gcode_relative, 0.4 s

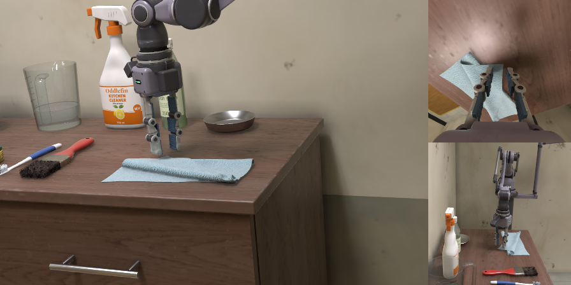R 629 -91 33, 0 -1 -100, -54 -84 0, 28. Camera 87 965 363, 37 -89 -28, -93 -36 -10

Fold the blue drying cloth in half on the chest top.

G91 G1 X-0.2 Y-0.1 Z-15.1 A0.0 B-0.1 C-0.5 S27.8
